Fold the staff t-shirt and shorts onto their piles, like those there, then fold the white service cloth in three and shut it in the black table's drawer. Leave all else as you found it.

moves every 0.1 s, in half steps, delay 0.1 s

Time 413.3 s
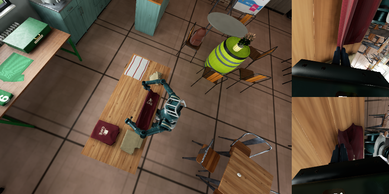C568 R587974456557578475573437472004e629909468 L530973307557579476574438473004e551902273

R477516509498500496500 L475514510499500497500
R476516508499500497500 L476516508498500496500
R479516508499500497500 L477516509
R477514509498500496500 L477516509498500496500
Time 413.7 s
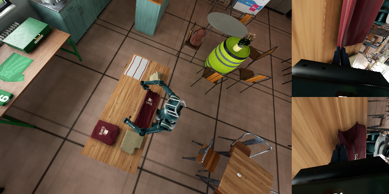C568 R582977457559576474571435473004e622913463 L525976309560577476572436474004e548906280

R477516509498500496500 L477516507
R479516508500498496500 L479518508498500496500
R484516506500498496500 L484516506
R487512506 L490512505499502497500
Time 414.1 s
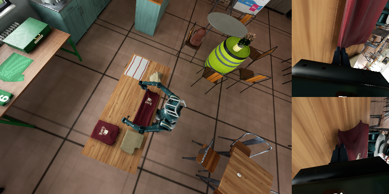C568 R578981459562574473569433474004e615917456 L520980311562575475570434475004e547911288

L493506503
hold
hold
hold
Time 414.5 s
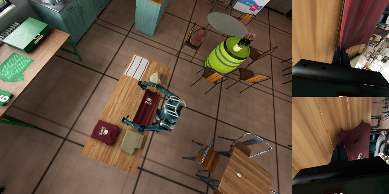C568 R576982460562573474569432474004e611920452 L519982311562574474569433474004e546914292

hold
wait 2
R495504504501500506500 L493500500501500506500
R488506507504502509514 L487502501502498511515
R493502507503502507508 L490498501504498509508
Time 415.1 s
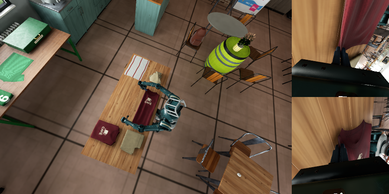C568 R575983460560575474571434474007e612920453 L518982311560576475571435474005e546913292

R497496505502500504513 L495494497502500504515
R498494506501500503500 L497494498501500503500
R500494507501500503500 L497494498501500503500
R505496515501500503500 L494496491
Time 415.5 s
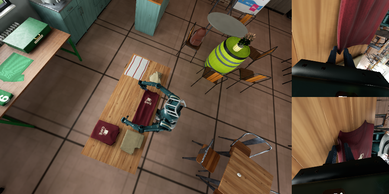C568 R574982462558577475572437472024e613918454 L516981311557578476574438474025e546911290

R508496521501500503500 L491496485501500503500e502492494
R509498527501500503500 L490498482502500504500e500490493
R509500527502500504500 L490498482
R509500527 L488500481501500503500
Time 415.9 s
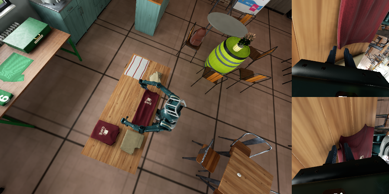C568 R576982467556579475574439472024e614917456 L515980308556580477575440473025e547910288

R509498527501500503505 L488498481501500503504
R509498527501500503500 L488498481502500504500
R507496526502500504500 L490496482501500506505
R505486522504500509500 L492486486504500509500
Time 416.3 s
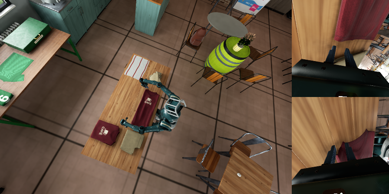C568 R578981472555580476575440471029e616917458 L512980304554581478576442473029e547910286

R503472514506500513513 L494472491506500513511
R501454510509500520500 L495456492508500521500
R502442508512500526514 L497444493512502526512
R505440503512504529500 L500442496512504526500e530450434
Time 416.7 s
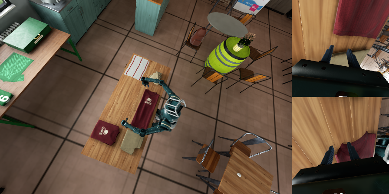C568 R578974476544588481582452468046e624910465 L511973302543589482583454470047e549903277

R505446496512508526507 L504444498511506524507e532456442
R506450487510512521500 L508448503510512521500
R510450478511518516507 L511450505510518518506
R511452467509520515500 L517452511511520516500
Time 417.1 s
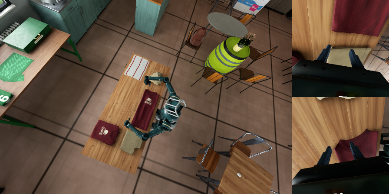C568 R579962474526596487586471459062e639901473 L512961302525596488587472460063e556894264

R512454455509520515506 L520454517512520515506
R514456445509520515500e542474508 L524456522510520514500
R515458436509520515506 L528458527509520515506
R518462426509520515500 L533462533509520515500e521486478
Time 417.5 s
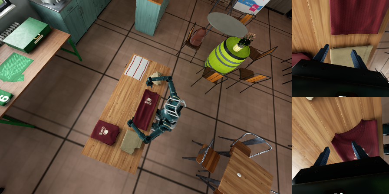C568 R582952464512599492582485444075e650895475 L517950306512599493583486446075e561891256

R519464422509520515503 L536466537510520514503e519486481
R517472433507516512500 L531472534510516511500
R513482449505512508500 L522482526506510509500
R506492473 L512492515502506504500
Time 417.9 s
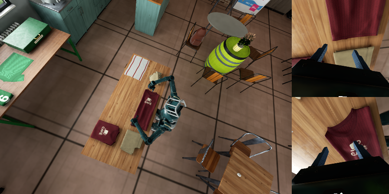C568 R586945449501600497575497433080e656891476 L524944313501600499576498435080e565889252

hold
hold
R500502500500500500500
hold
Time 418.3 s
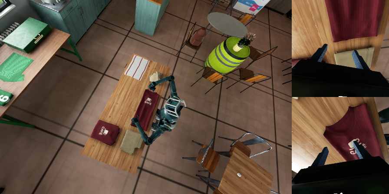C568 R586944447500600498573498432080e656891476 L525943314500600499574499433080e566888251

hold
B498500500
B490502502
B475505505
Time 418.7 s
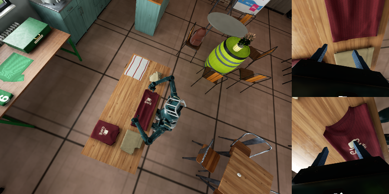C568 R587944446500600498573498432080e656891476 L525943314500600499574499433080e566888251

L502498497502500501500 B463507508
B459507509
B466506507
B481503504
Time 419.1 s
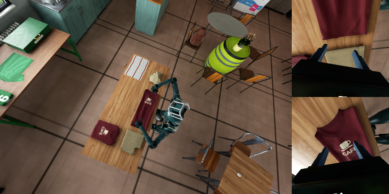C568 R598944436500600498575498434080e665891468 L539943302500600500576500435080e579889241

hold
hold
hold
hold
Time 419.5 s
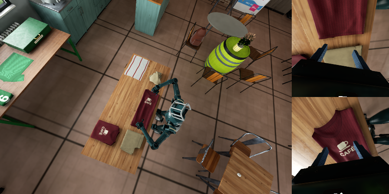C568 R599944434500600498575498434080e668891465 L541943300500600500576500435080e584889238

hold
hold
R500500481500506500500 L501500524500506500500
R501500458500514500504 L500500552500514500504
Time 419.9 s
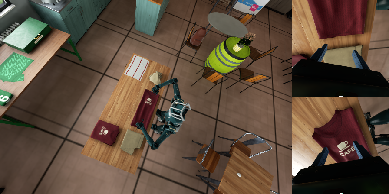C568 R599944434500600498575498434080e668891465 L541943300500600500576500435080e584889238

R502502437500520500500 L500500578500522500500
R502504423500526500500 L499502594500526500500e462480571
R502506416500530500500 L503506604500528500500e463478581
R501508420500530500500 L504510602500528500500e466484583
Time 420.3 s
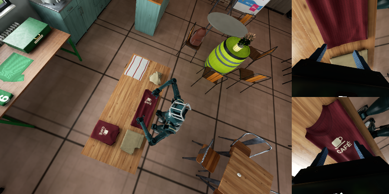C568 R600945419500600498563499422084e662888463 L541943318500600499564499423084e577885250

R502510426500530500500 L504510598502530501500e470494581
R503512428500530500500 L503512592502530501500e475500577
R501512432498528499500 L502514587501530498500e481502575
R500514436497528501504 L502514582503530499504
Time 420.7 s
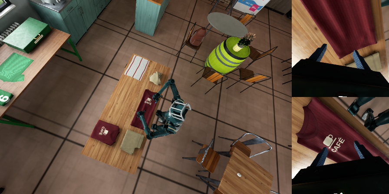C568 R601947403500600499544499410084e653884458 L542946339500600499545499411084e571883268

R501516439499530502500 L503516578502528501500
R502516442500530500500 L503518573502528501500
R502518444500530500500e462484466 L503520570500530500500
R502520449500530500500e465486466 L503522566500530500500
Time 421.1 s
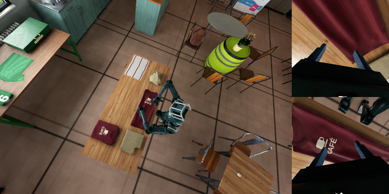C568 R601950390499600499523499403088e643882451 L543949356500600500524500403088e568886283

R502522452500528500500e465492469 L505524560502528501500
R500522455498528499500e467496470 L505524555502528501500
R498524458498530499500 L504524553502530501500
R498526463500530500500 L505526548500530500504
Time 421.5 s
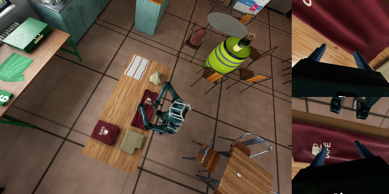C568 R601955380499600499501499400088e635879444 L544955369500600500502500400088e567890297

R495528466499528502500 L505528544500528500500
R495528471499528502505 L506530539502528501500
R496530473500530500500 L506532535502530501500e506516532
R495532478500528500500 L507532530500528500500
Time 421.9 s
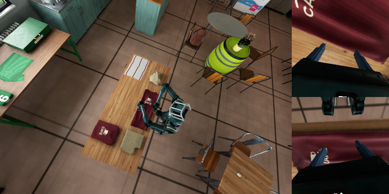C568 R601961373499600499479499402093e629880437 L545961378500600500480500402092e567895306

R495536482500522500497 L508536524500522500500
R494542484500516500500 L509542523502516501500
R495558485 L509556520502508501503
R496570488 L506568516
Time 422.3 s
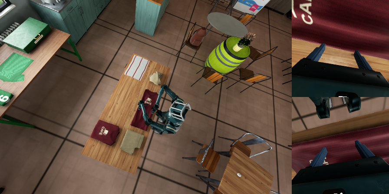C568 R600970369499600499464499407090e624883432 L547969384500600501465501406092e568900312

R497562493 L504562512500500500496
R498546496 L501546506e503522514
R499524497 L502524501e502506508
L500506500
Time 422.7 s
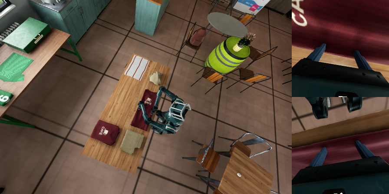C568 R599982367499600499464499407090e619890429 L548982386500600500465500406090e569907316

hold
hold
L500500500
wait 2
R500502500 L500502500
R500506500 L500506500
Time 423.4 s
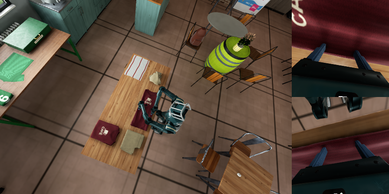C568 R599982367499600499464499407090e619891429 L548982386500600500465500406090e569907316

R500508500 L500510500
R500508500 L500510500
R500508500 L500510500
R500508500 L500510500
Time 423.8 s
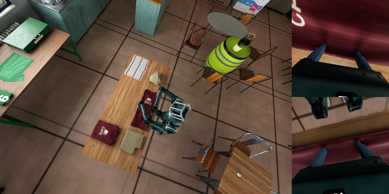C568 R599984367499600499464499407090e619892428 L548983386500600501465500406090e569908316

R500508500 L500510500
R500510500 L500510500
R502510501 L500510500
hold
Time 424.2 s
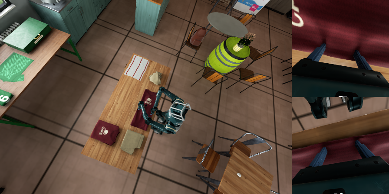C568 R599985367498600499464499407090e618892428 L548985386500600500465500406090e569909317

R502508501500500500493 L500510500500500500494
hold
L500510500498500499494
hold
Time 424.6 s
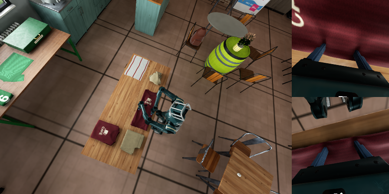C568 R599985367498600499464498407083e618892428 L548985386499600500465500406090e569909317

hold
hold
L501510498500500500497
hold
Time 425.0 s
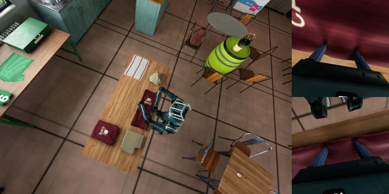C568 R599985367498600499464499407083e618892428 L548985386500600500465500406085e569909317

hold
L500510500
R500508500501500498494 L500510500499500497495
hold
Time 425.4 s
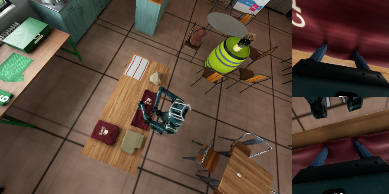C568 R599985367498600499464499407083e618892428 L548985386499600500465500406078e569909317

R502508501
R502510501498500499497 L500510500500500500500
R502508501
hold
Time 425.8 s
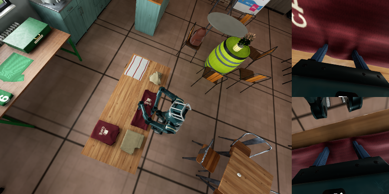C568 R599985367498600499464498407075e618892428 L548985386500600500465500406077e569909317

R502510501500500500495 L499510497500500500493
hold
R502508501 L500510500
hold
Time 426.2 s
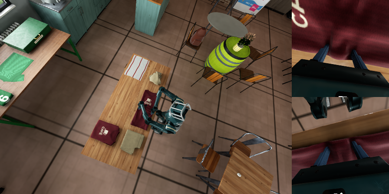C568 R599985367498600499464498407071e618892428 L548985386499600501465500406071e569909317

R502508501501500498493 L500510500499500497493
hold
hold
L500512500500500500500
R502510501500500500493 L500512500500500500493
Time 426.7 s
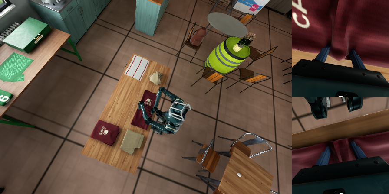C568 R599985367498600499464499407064e618892428 L548985386500600500465500406064e569909317

hold
R502508501 L500510500
hold
R502508501499500497494 L500510500500500500494
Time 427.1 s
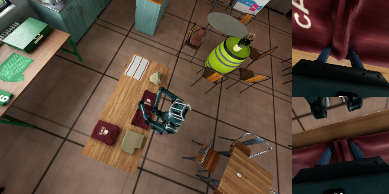C568 R599985367498600499464499407058e618892428 L548985386500600500465500406058e569909317

hold
R502510501500500500497 L499510497498500499497
hold
R502508501501500498496 L500512500500500500496
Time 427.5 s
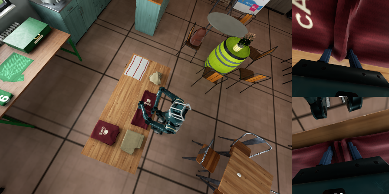C568 R599985367498600499464498407050e618892428 L548985386500600500465500406050e569909317

hold
R502510501500500500497
L499510497
R501508503501500498495 L499510497499500497493
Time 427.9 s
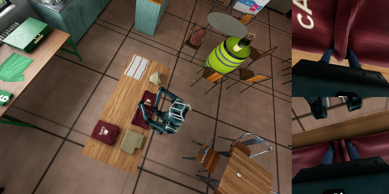C568 R599985367498600499463499407044e618892428 L548985386499600501465500406046e569909317

hold
hold
L500512500
R502510501500500500493 L500512500500500500493
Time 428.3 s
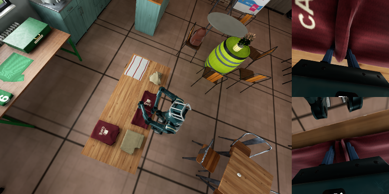C568 R599985367498600499463499407039e618892428 L548985386500600501465501406039e569909317

hold
hold
R502508501 L500510500
R502508501501500498493 L498510499498500499493
hold
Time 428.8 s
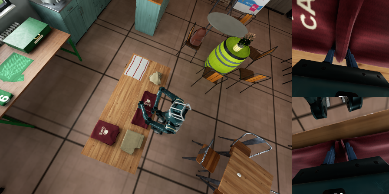C568 R599985367498600499463499407033e618892428 L548985386500600501465501406033e569909317

hold
hold
R502510501498498499492 L501512498500500500493
hold
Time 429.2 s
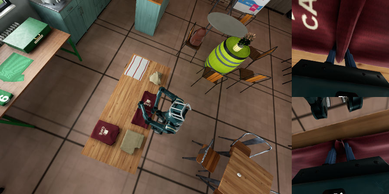C568 R599985367498600499464499407023e618892428 L548985386500600500465500406023e569910317

hold
L500510500
R502508501501500498493 L500510500498500499492
L500512500
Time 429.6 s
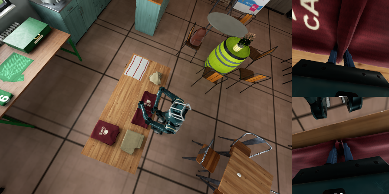C568 R599985367498600499464498407016e618892428 L548985386499600500465500406017e569909317

hold
hold
R502510501500500500494 L500510500501500498494
hold
L500512500
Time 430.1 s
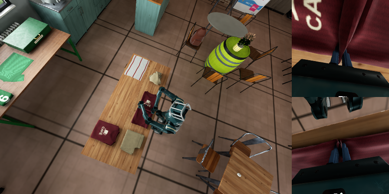C568 R599985367498600499464499407011e618892428 L547985386500600500465500406011e569910317

R502508501
R502508501501500498495 L498510499498500499495
L498512499498500499495
R502510501498500499495 L500512500500500500500
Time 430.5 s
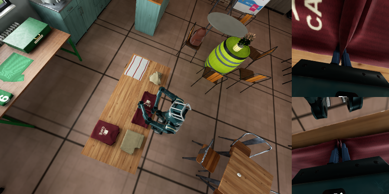C568 R600985367498600500464499407010e618892428 L547985386500600500465500406008e569910317

R502510501498500499495 L500510500
R502508501501500498495
hold
hold
